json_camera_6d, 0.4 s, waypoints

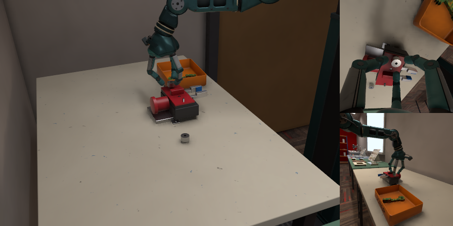R 2 -112 1094, 21 85 49, 96 -26 5, 42, tips 0 -30 152, 26 15 152, -25 14 152. Base. Camera 535, -3 -87 -49
{"arm": {"position": [0.002, -0.112, 1.094], "rotation": [-0.175, -0.462, 0.870, 0.963, -0.264, 0.053], "gripper": 0.042, "thumb": [0.000, -0.030, 0.152], "index": [0.026, 0.015, 0.152], "middle": [-0.025, 0.014, 0.152]}, "base": [0.000, 0.000, 0.000]}

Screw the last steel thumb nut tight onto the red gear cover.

{"arm": {"position": [-0.004, -0.118, 1.071], "rotation": [-0.663, -0.351, 0.662, 0.731, -0.496, 0.469], "gripper": 0.043, "thumb": [0.000, -0.030, 0.152], "index": [0.025, 0.015, 0.152], "middle": [-0.025, 0.015, 0.153]}, "base": [0.000, 0.000, 0.000]}
